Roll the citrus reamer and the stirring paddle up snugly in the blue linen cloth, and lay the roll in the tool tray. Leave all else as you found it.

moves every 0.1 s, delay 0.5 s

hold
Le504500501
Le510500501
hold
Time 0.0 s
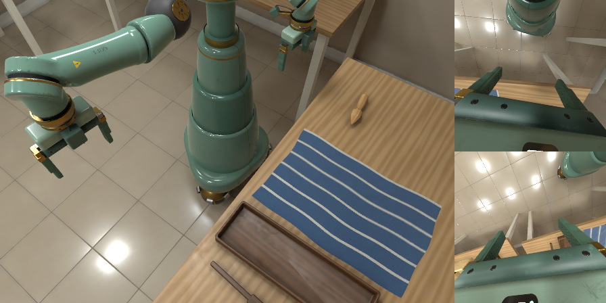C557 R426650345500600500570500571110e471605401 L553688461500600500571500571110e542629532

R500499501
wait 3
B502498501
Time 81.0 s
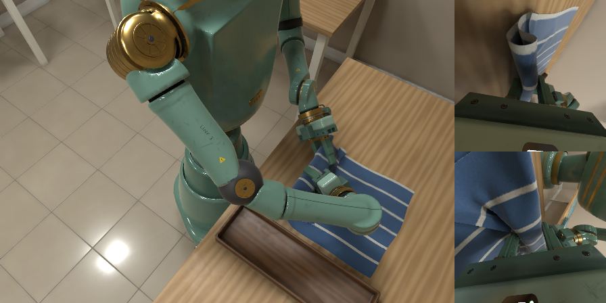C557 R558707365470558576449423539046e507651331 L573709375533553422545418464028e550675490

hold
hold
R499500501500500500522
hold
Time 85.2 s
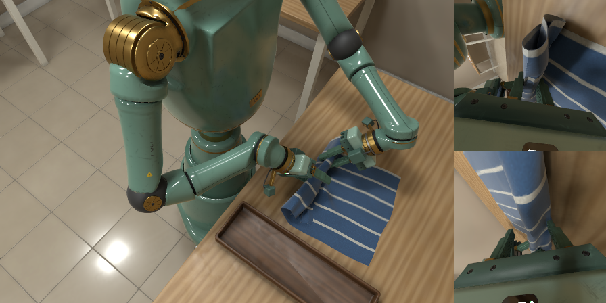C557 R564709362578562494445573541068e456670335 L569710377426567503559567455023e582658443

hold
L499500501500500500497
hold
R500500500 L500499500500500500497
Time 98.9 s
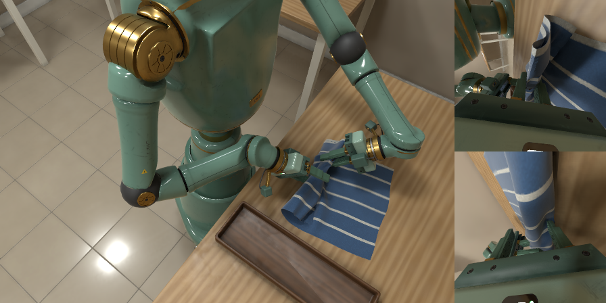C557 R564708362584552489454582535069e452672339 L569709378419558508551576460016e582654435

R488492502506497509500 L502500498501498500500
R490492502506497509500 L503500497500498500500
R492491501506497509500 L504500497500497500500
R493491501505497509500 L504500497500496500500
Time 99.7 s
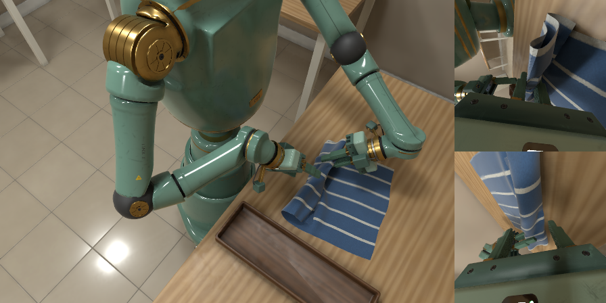C557 R554703364572569502436565541072e451666329 L570709377419558506552576461016e582653434

R502493495505498510500 L504504498500495501500
R504494495505498510500 L504504499501495500500
R506495495505497509500 L503505499501496500500
R507495494505497507500 L502505499500496500500
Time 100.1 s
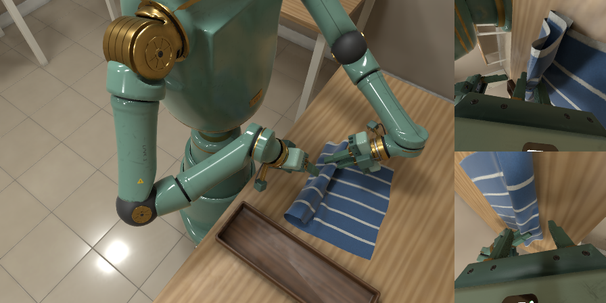C557 R552699364562578511427553544073e454663324 L572710376419559501554576465016e582653434

R507495494504498506503 L501504499500496500508
R506496495503499505500 L501503500501497500500
R505498497502499503497 L500502500
R503499498501499502500 L499501500500499500500
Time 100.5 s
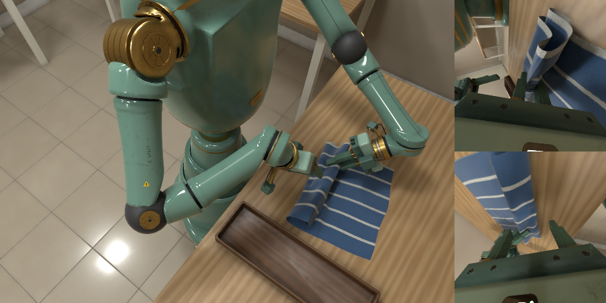C557 R553696362551584519419539545076e461659319 L574711375419558496556576468016e582653434

R501499499501500501500
hold
hold
hold
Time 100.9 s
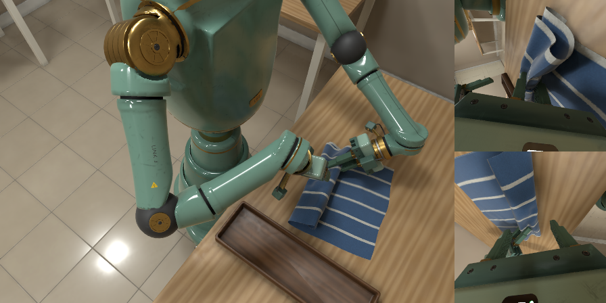C557 R556694360542587526415528544079e467656316 L575713374419558492558576471016e582654435

hold
hold
hold
hold
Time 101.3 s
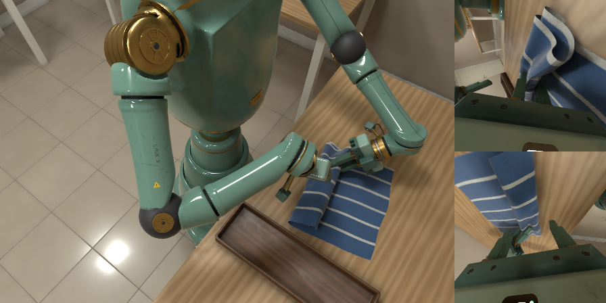C557 R557694359540587527414526544076e469655316 L575714374419558491558576471016e582654436

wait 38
L499499501500500500515
L498498501500500500512
L501496502
L506494501
L510492501
L512491502
L511492502
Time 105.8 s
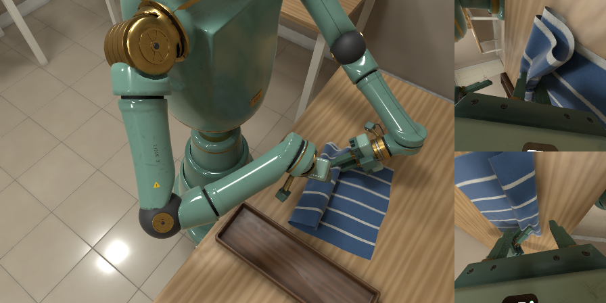C557 R557694359540587527414526544076e469655316 L575713374419558491558576471025e582654436

L508494502500500500503
L505496501500500499500
L503497500499500497503
L503496500497500494500
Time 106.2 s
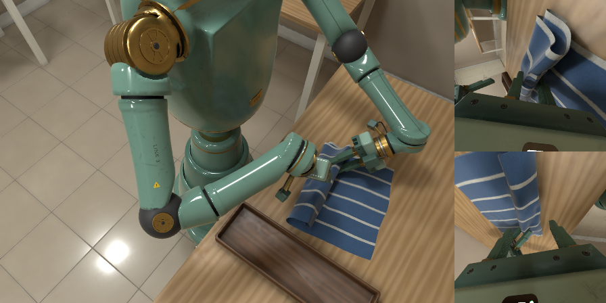C557 R557694359540587527414526544076e469655316 L577711375419558491558576471028e583654436

L504495501496500491505
L504493502495500489500
L502492502494500487505
L501491502493500486500e500511527
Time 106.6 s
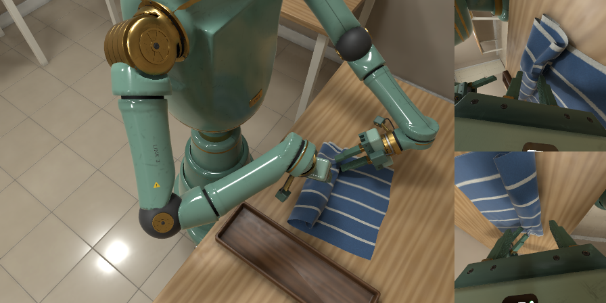C557 R557694359540587527414526544076e469655316 L581709375420559491559576472031e585652436

L499490503493500486506
L497490503493500486500
L496490503493500486505
L494490504493500485500
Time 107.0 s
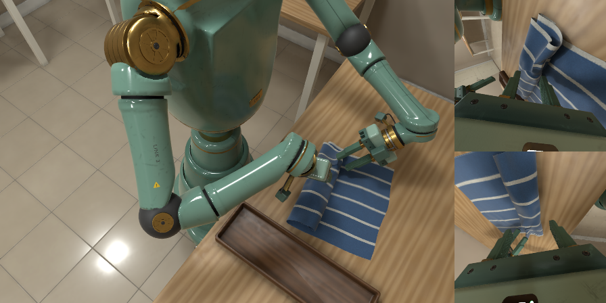C557 R557694359540587527414526544076e469655316 L582707375427568488567567468039e587654444

L493491505493500486505
L492492505493500486500
L492493505494500486505
L491494505494501486500
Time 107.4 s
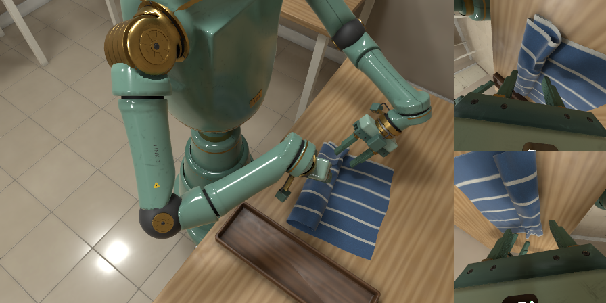C557 R557694359540587527414526544076e469655316 L582703376443580480579547462050e587658455

L490495505493501486505e488509516
L491496506493500485500
L492497506493500486503
L493499504494500488500
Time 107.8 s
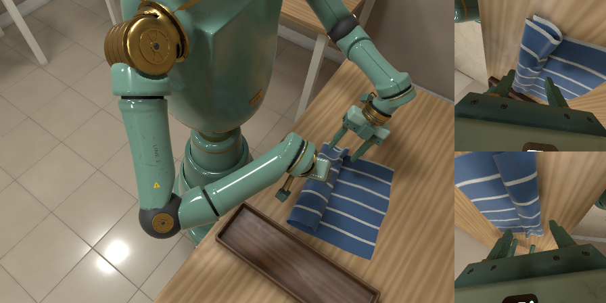C557 R557694359540587527414526544076e469655316 L580699378461588471588525458060e586661464

L494500503495500490500
L496500503497500493500
L498500502498500495500
hold
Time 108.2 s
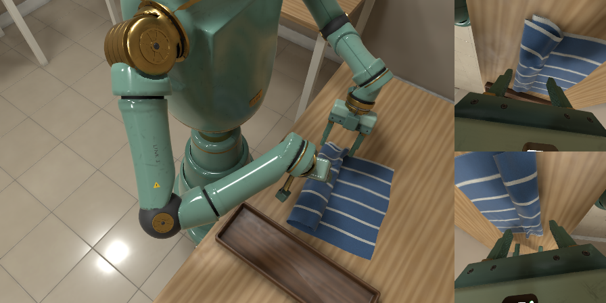C557 R557694359540587527414526544076e469655316 L576697380481591462590501457070e581664472

L499500500500500499505
hold
L500500500500500500497
hold
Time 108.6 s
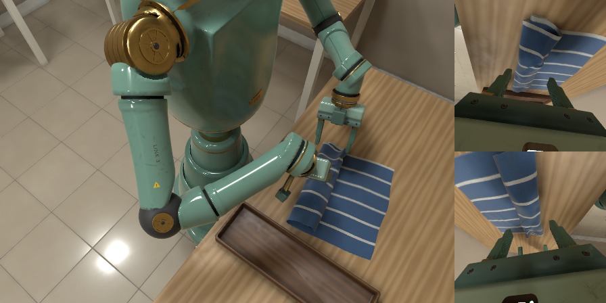C557 R557694359540587527414526544076e469655316 L573696382494589456589485457073e577667476

hold
hold
R501501501500500500504 L499500500500500501505
R502502501500500501509 L499502499500500501510
